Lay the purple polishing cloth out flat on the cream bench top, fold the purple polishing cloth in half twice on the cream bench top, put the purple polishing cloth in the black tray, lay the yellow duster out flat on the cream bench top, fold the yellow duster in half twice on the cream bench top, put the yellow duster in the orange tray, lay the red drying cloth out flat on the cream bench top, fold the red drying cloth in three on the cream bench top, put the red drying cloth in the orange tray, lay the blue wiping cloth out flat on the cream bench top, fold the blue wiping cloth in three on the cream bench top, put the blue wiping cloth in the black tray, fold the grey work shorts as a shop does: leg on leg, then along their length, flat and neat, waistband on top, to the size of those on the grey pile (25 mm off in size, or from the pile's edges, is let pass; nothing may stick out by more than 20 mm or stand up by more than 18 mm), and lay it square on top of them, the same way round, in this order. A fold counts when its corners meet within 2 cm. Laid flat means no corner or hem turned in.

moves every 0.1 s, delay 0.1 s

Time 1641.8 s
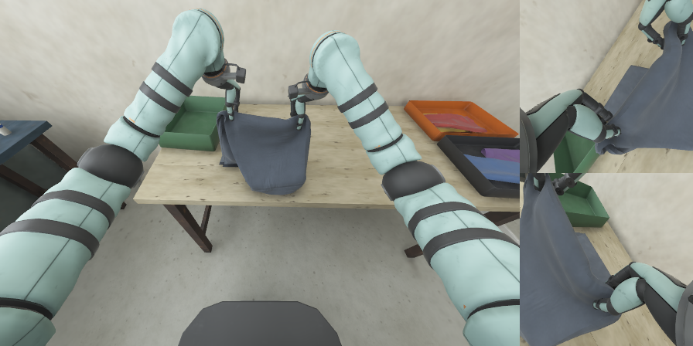C550 R527575359505598483475517595005t513526605i520543606m505544606e574568299 L481567360496599484474483405002t515474605i518458605m502460605e431560302 E500540

hold
R500501500499500499500 L500502500
R500503502 L500504502499500501500
R499505504 L500506504
R500507506499499500500 L500507506499500500500
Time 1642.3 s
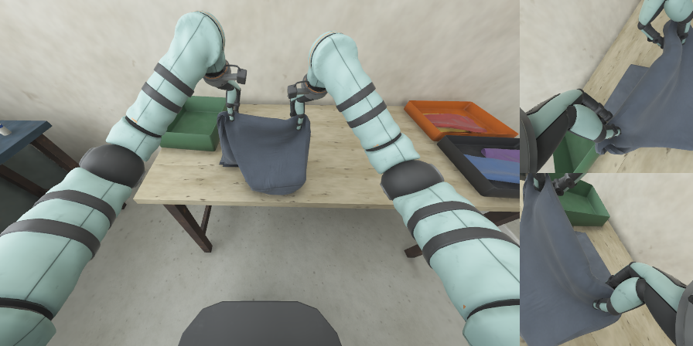C550 R527576360505598482475519595005t513526605i520543606m505544606e573568300 L481569362495598483474482405002t515474605i518458605m502460605e432560302 E500540

R500507506 L500507507498500500500
R500507506499500499500 L501507506
R500508506499500499500 L500507506499500501500
R500508506499500499500 L499508506499500501500
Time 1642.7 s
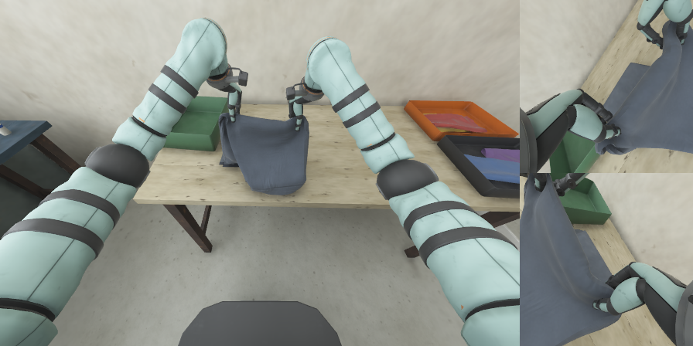C550 R527579363506598480475521594005t513526605i520543606m505544606e571568300 L481572365495598481474480406002t515474606i518458605m502460605e434560302 E500540

R500507506 L500508506
R500506506499500500500 L500508507499500501500
R501507507 L500507507
R501507507499500499500 L500507507
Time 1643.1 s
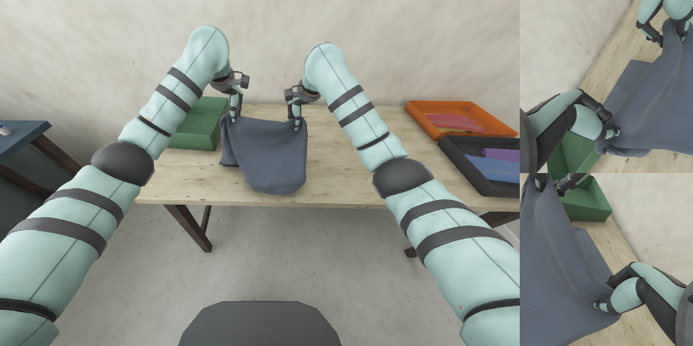C550 R527582366506597478475523594005t513526605i520543606m505544606e569568301 L481576368494597478474477406002t515474606i518458605m502460605e437560302 E500540

R501507506499500499500 L500507507499500500500
R500507506 L499506507
R500505505500500500500 L500505505
R501504502 L500504503500500500500
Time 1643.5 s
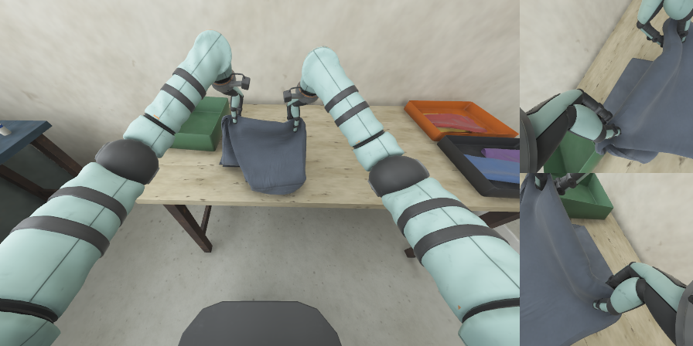C550 R527585370507597477475524594005t513526605i520543606m505544606e567567301 L481578372493597477474476406002t515474606i518458605m502460605e439558303 E500540

L499502501
R500501499
hold
hold
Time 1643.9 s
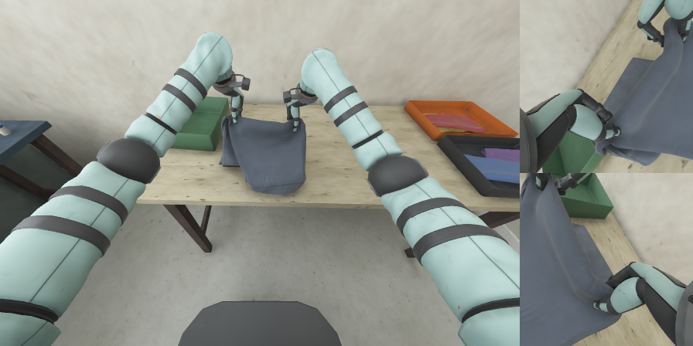C550 R527586371507597477475524594005t513526605i520543606m505544606e566566301 L481579373493597477474476406002t515474606i518458605m502460605e440558303 E500540

hold
hold
hold
hold
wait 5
